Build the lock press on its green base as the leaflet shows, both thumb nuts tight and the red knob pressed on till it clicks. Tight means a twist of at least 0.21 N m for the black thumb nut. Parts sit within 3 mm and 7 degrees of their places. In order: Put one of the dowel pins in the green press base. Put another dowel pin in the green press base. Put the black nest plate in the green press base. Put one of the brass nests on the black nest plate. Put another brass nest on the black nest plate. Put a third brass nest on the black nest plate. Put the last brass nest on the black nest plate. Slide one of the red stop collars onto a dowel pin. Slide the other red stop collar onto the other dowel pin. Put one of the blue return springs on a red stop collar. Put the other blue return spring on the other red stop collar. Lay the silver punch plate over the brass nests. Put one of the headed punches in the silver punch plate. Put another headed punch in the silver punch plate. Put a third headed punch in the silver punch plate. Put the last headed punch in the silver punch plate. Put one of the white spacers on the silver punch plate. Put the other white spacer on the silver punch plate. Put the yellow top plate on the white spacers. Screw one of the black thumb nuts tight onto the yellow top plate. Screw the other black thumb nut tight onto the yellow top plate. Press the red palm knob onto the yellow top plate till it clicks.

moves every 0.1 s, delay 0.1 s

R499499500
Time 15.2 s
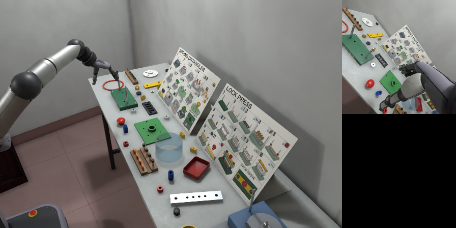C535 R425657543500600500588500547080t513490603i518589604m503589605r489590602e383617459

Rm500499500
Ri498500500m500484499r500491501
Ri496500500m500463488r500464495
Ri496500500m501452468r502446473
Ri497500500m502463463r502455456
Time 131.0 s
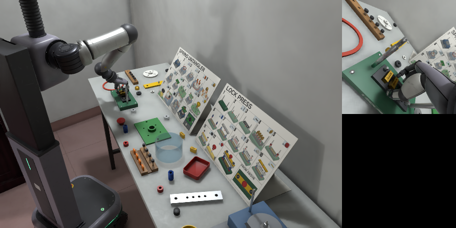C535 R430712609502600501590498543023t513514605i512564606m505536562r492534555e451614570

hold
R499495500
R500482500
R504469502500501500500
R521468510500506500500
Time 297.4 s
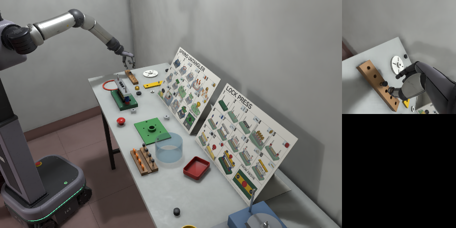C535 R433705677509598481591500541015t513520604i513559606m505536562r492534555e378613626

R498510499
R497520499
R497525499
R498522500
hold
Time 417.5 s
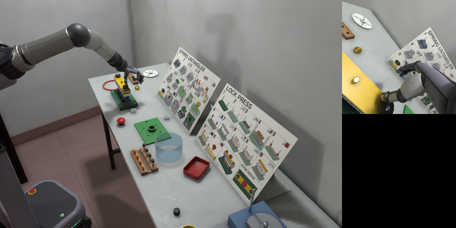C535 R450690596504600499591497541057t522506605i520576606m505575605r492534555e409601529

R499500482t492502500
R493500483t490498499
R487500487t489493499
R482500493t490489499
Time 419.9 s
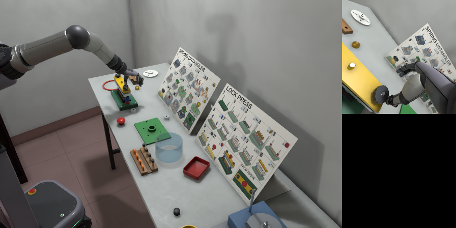C535 R449691591504600499591497541063t506500603i520576606m505575605r492534555e410600524

R496499499t506502501
R491499499t506503501
R486499502t506503501
R484499506t507502500
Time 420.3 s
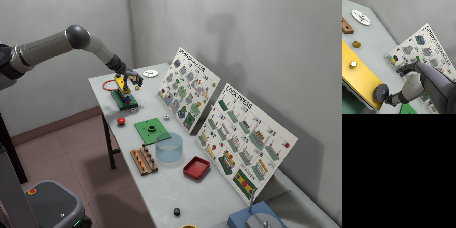C535 R447691590504600499591497541059t508504604i520576606m505575605r492534555e410600523

R486499512
R490499517t509500500
R496499519t510502501
R503499519t512505501
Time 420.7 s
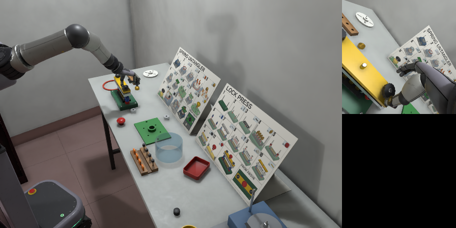C535 R444691593504600499591497542065t510498604i520576606m505575605r492534555e409600527

R510499516
R515500509t505509501
R515500502t500507500
R514499495t498504500
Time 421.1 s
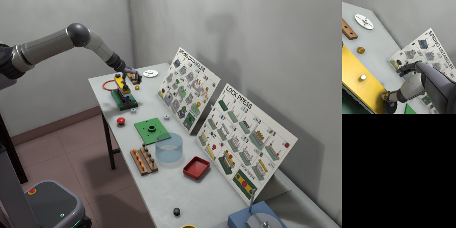C535 R448691597504600499591497541057t520505605i520576606m505575605r492534555e409601530

R510499490t495500500
R506499486t494497500
R501499483t492495500
R495500482t491494500
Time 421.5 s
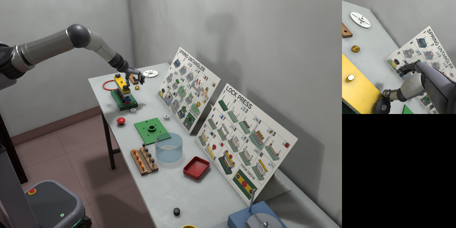C535 R451691595504600500591497541053t519509605i520576606m505575605r492534555e409601528

R489500485t490491499
R483500490t492488499
R481499498t496487499
R481499505t500488499
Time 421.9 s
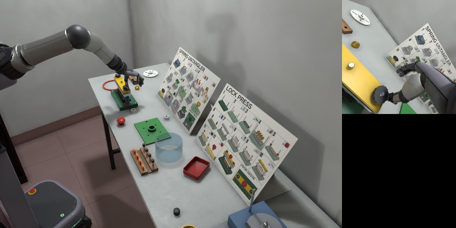C535 R448691590504600500591497541058t507504604i520576606m505575605r492534555e410600524

R485499510t503491499
R490499515t505496500
R497500516t506500500
R503500516t505503501
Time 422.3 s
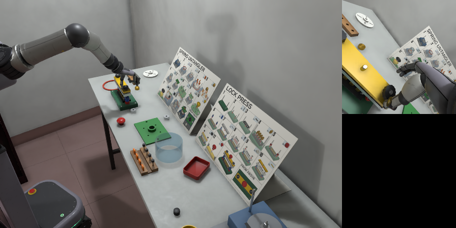C535 R444691594504600499591497541068t509495603i520576606m505575605r492534555e409600527

R509499512t505505501
R514499508t504508501
R516499502t502510501e502506500
R517500496t499511500
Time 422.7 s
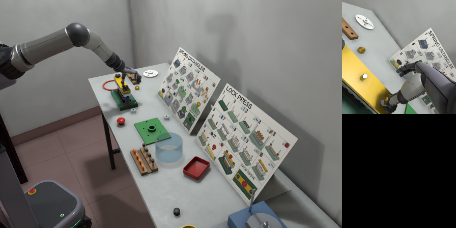C535 R447691597504600499591497541066t518497604i520576606m505575605r492534555e409601530

R513500489t496510500
R508500484t493508500
R502500481t491504500
R495500482t490500500
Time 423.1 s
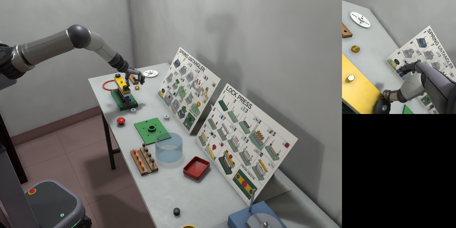C535 R451691594504600500591497541052t517510604i520576606m505575605r492534555e410601527

R489500485t492496500
R484500491t494493500
R482500497t497490500
R482500504t500489500
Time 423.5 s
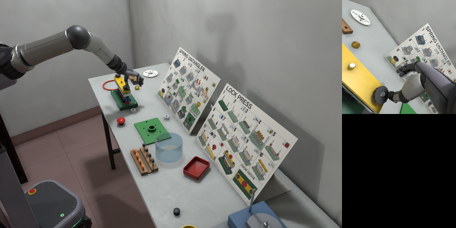C535 R448691590504600499591497541052t506511604i520576606m505575605r492534555e410600524

R485499510t503489500
R489499514t505491500
R493499515t508494500
Rt511499501
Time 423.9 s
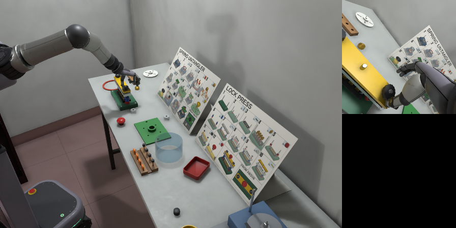C535 R444691593504600499591497542065t505497603i520576606m505575605r492534555e409600527

Rt511502501
Rt509505501
Rt505506501
Rt502505501
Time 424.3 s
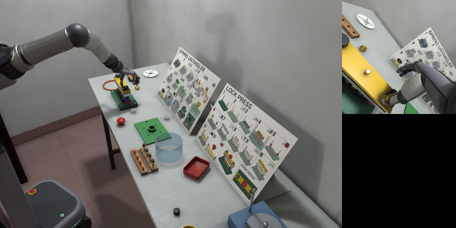C535 R444691595504600499591497541064t517499604i520576606m505575605r492534555e409600528

R499499500t499505500
R501499502t498505500
R503499504t497505500
R504499505t496505500
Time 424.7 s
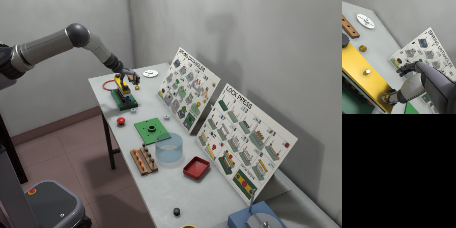C535 R444691596504600499591497541062t517501604i520576606m505575605r492534555e409600528

R505499506t496505500
R506499505t495506500
R507499503t495507500
R508499501t494507501
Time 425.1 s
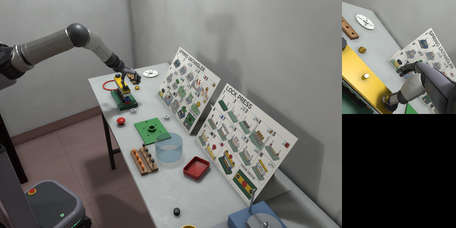C535 R446691597504600500591497541062t516501604i520576606m505575605r492534555e409601530

R509499500t494508501
R509499499t493508500
R509499496
R508499494t491506500
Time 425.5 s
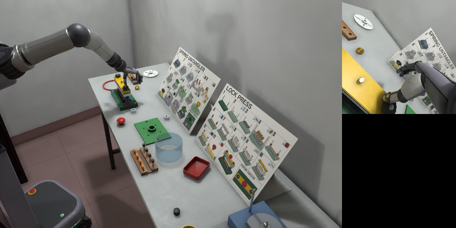C535 R448691598503600500591497541059t517503605i520576606m505575605r492534555e409601531

R508500492t491506500
R508500491t489506500
R508500490t487506499
R506500488t485505499
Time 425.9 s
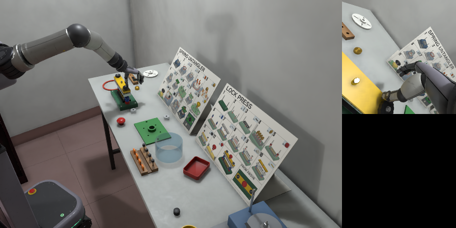C535 R449691597503600500591497541058t519504605i520576606m505575605r492534555e409601530

R499499499500500500500t484504498
Rt482503498
Rt481502498
Rt483501498
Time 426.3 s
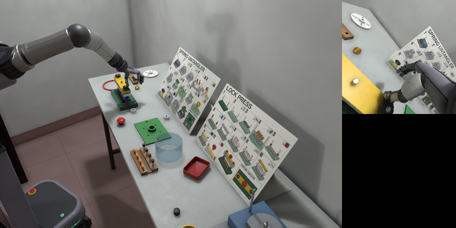C535 R449691597503600500592497540053t507510604i520576606m505575605r492534555e409601530

Rt488498498
Rt494495499
R497500501t505503501i500496500m501495500
R493500505t511504502i500490500
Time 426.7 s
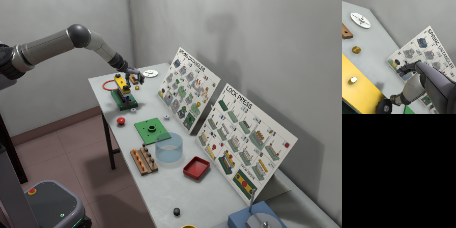C535 R449691597503600500591497540050t502511603i520574606m505573605r492534555e409601530

R488501508t512503502m500495500
R481500508i500496500m500495500
R476500504i500498500m500495500
R475499496t502508499i500496499m500496499
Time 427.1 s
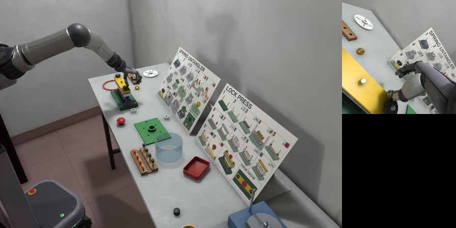C535 R445691599503600500591497541042t512513605i520567606m505568605r492534555e408601532

R477499487t501500500i500499500m500498500
R482499480m500499500
R488499477
R494500480t500498500
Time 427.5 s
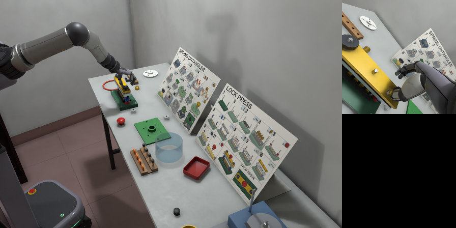C535 R439691593504600500591497541040t513513605i520566606m505566605r492534555e409599527

R498501485
hold
hold
hold
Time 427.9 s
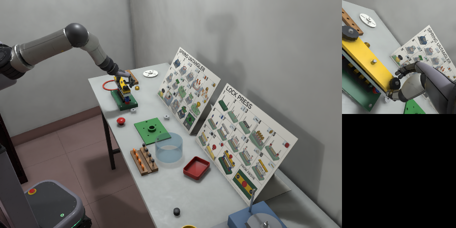C535 R439692590503600500591497541040t513513605i520566606m505566605r492534555e409599524

Rt500501500i500498500m500499500
Rt500505500i500494500m500495500
hold
Rt500505500i500494500m500495500
Rt500505500i500494500m500495500
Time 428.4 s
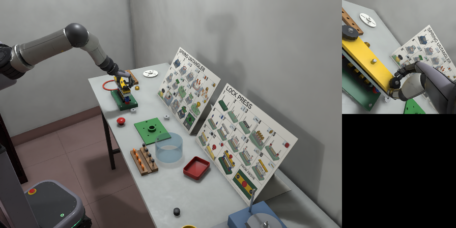C535 R439692590503600500591497541030t513517605i520560606m505561605r492534555e409599524

Rt500504500i500494500m500495500
Rt500499500i500494500m500495500
Rt500499500i500493500m500495500
Rt500508499i499495499m500497499
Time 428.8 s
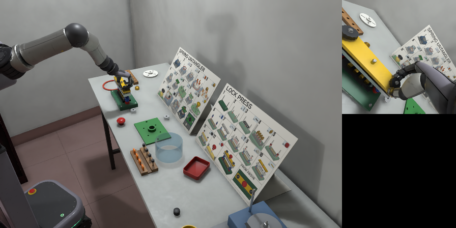C535 R439692590503600500591497541025t513517605i520555606m505556606r492534555e409599524

Rt502522494i499491497m500493497r500501498
Rt503532488i498487494m499489494r500500497
R499499499500505500500t503532487i498485494m499487494
R500498499500512500500t502531488i497483494m499485494r500500498
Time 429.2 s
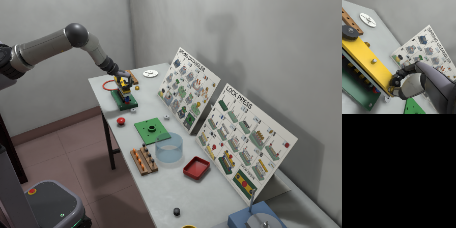C535 R438692590503600500592497540020t514522604i521554605m505556605r492534553e409599524

R501498498500519500500i497483494r500500498
R501498498500523499500t501527490i497485495m500487495r500500498e498503514
R501498498500525499500t503531488i497484494m500486494r500500498
R501498497500526499500t504531487r500500498
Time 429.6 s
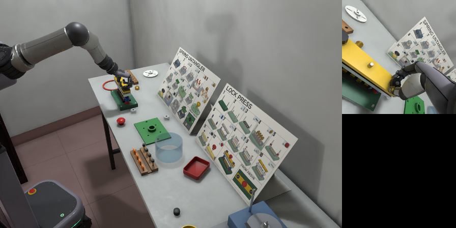C535 R439692591503600500599497516019t511522604i520552605m505556605r492534550e409599529

R500498497500527500500m499485493r500500498
R500499497499527500500t506531487i498486494r500501498
R500499496499523500500
R500498496499518500500
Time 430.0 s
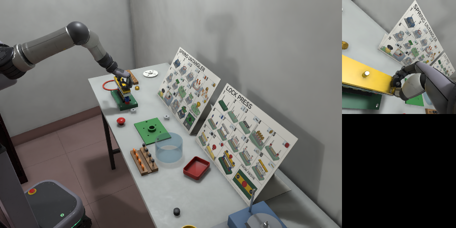C535 R439692591503600499599497490018t508522604i521550605m505556605r492535548e407600535

R500498496500514500500t510531487i497488495m499484493r500501499
R500498496500511499500
R499498496500510499500
R499498496499510499500
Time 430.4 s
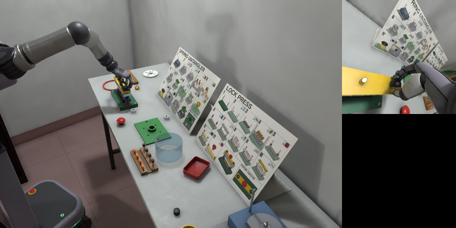C535 R439692591503600499598497479019t509522604i520551605m505556605r492536547e407601537

R499499499500499500500
hold
hold
Rt510530488i497487495r499501500
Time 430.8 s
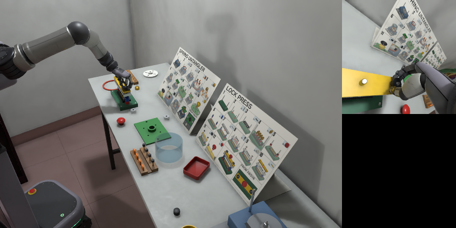C535 R439692591502600499598497480019t511522604i520551605m504556605r492536547e407601537

hold
R499498498500501500500
R499498496500506500500
R499498495499511499500
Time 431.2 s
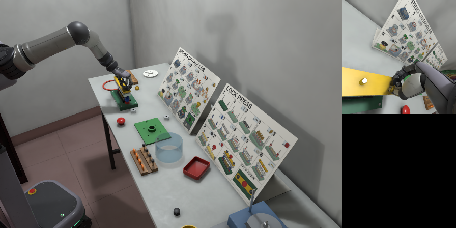C535 R439692591502600499598498479019t513522604i519552605m504556605r491537547e407601537

R499498494499516499500
R498498495499518499500
R498498495500519500500
R498498495500519500500t505530487
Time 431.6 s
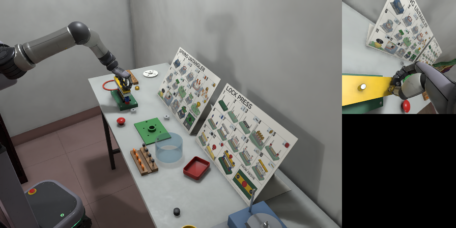C535 R439692591502600498592497462019t513522604i519552605m504556605r491537547e406602540

R498498495500514500500
R498498496499509500500
hold
hold
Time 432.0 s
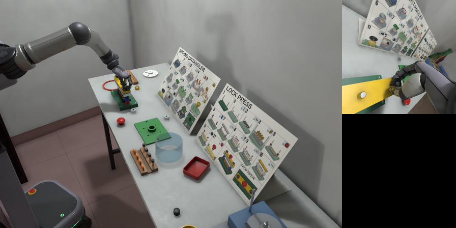C535 R439692591502600498589497454019t512522604i519551605m504557605r491537547e405604542

Rm500483492
hold
R498498499500500500500
hold
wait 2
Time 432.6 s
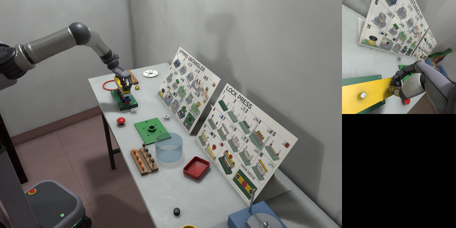C535 R439692591502600498589497454019t511523604i520551605m506557605r491537547e405604542

R498499499500500500500
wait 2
Rt508530488m499482492
R498498499t507523492i499490496m499486494
Rt502508498i500496499m500495498
Rt500499500i500501500m500501500
Rt500498500i499502500m500502500
Rt500497500i499503500m500503500
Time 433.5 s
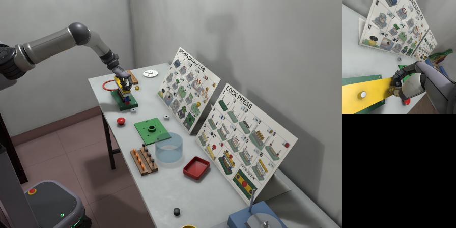C535 R439692591502600498589498454022t511521604i520553605m506558606r491537547e405604542

Rt500496500i499504500m500504500
Rt501490500i500514500m500510500r500499503
Rt501492500i500515499m500507500r501498505
Rt501495500i500510500m500504500r501498505
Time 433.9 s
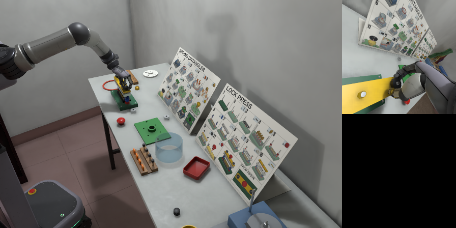C535 R439692591502600498589498454040t512513604i520565605m505567606r491535549e405604542

Ri500502500r500498505
Rr500499504
R499499500
R499497500
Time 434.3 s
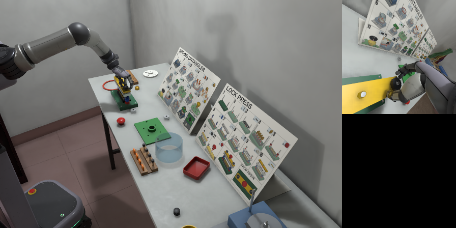C535 R439692591502600498589498454043t512512604i520567605m505567606r491534554e405604543

R499485497499502499500
R498473493499501499500
R497474482500496499500
R496485470500489500500
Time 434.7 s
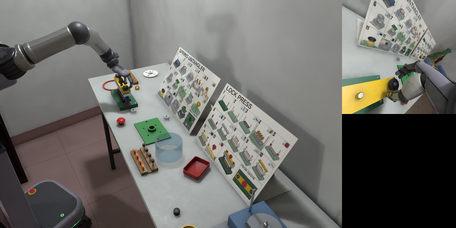C535 R439686589503600497589496454042t512512604i520567605m505567606r492534555e405600540

R496502459500483501500
R495514453500479501500
R494522450500478501500
R493525449501477501500
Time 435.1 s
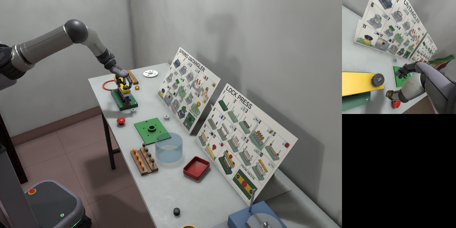C535 R439687577503600498595497470042t512512604i520567605m505567606r492534555e408597525

R492525449501477502500
R493525448501477502500
R493525448500477502500
R493527451500478501500e496519438
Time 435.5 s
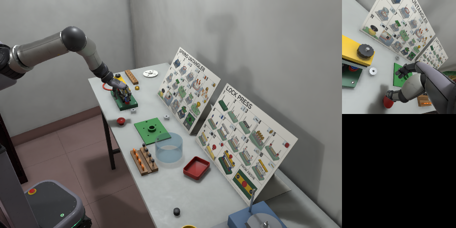C535 R437695561501600499600499495042t512512604i520567605m505567606r492534555e410600506

R493531463500482501500e498524456
R494533476501488500500
R496526488500494500500
hold
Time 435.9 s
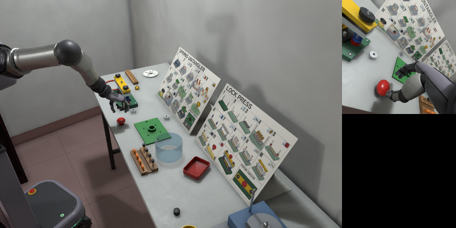C535 R435706549501600500599499514042t512512604i520567605m505567606r492534555e410607494

hold
R499500500500500500500
hold
hold
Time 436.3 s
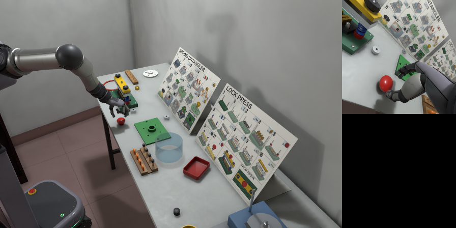C535 R435708548501600500599499515042t512512604i520567605m505567606r492534555e410608494

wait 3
R500500501
hold
hold
R499499501
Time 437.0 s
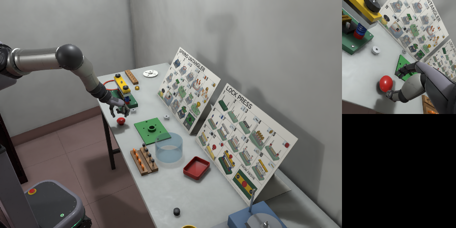C535 R435708549501600500599500515042t512512604i520567605m505567606r492534555e410608495

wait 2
R500505503500499500500t501493500i500507500m500506500
R501512504500498501500
R502517504
R501519503
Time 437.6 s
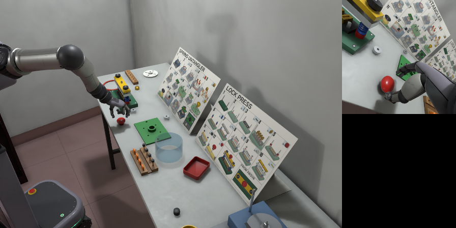C535 R436711550500600500599500516055t513506604i520573605m506573606r492534555e411609497

R500518502t500499500
R500516501
R499511501
hold
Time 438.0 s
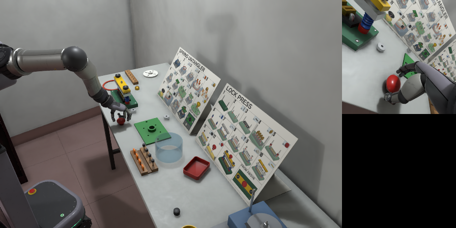C535 R436716550500600500599500517056t513505604i520574605m506573606r492534555e412612500

hold
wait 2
Rt500506500i500495500m500495500
hold
Rm500495500
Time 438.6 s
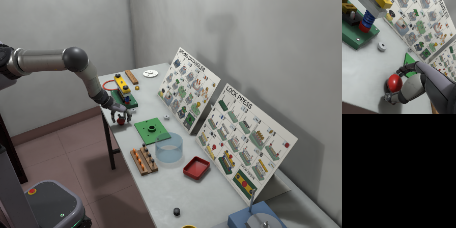C535 R436717550500600500599500517049t513508604i520570605m506570606r492534555e412613501

Rt500505500i500495500m500494500
Rt500504500i500495500m500494500
Rt500504500i500495500m500494500
Rt499500500i500495500
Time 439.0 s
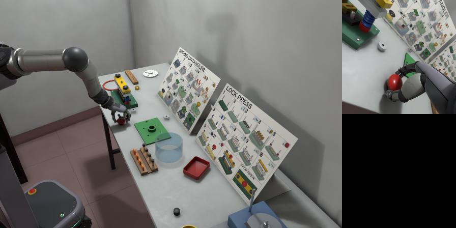C535 R436717550500600500599500517040t513512604i520566605m505565606r492534555e412613500

Rt500499500i500495500m500500499
Ri500495500m500500499
Rt500504500i500499500m500497499
Rt501513498i500496499m500493498r500500499
